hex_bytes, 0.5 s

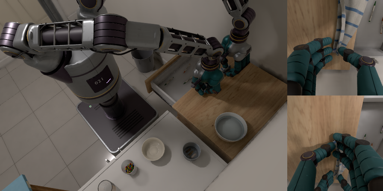R 208 1035 604, 5 100 2, -66 2 75, 0, tips 0 -13 232, 37 5 233, 0 15 238, -37 1 233. L 358 1026 736, 2 100 -3, -66 4 75, 20, tips 0 26 231, 37 -23 234, 0 -23 235, -37 -22 235. Camera 1220, -13 86 49, 99 15 0

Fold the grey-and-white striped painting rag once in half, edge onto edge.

801800800800800800FFF8008008008008008008008008008008008008348C0853800800800F288007A580380084A7FD80085A7FE8008447FE
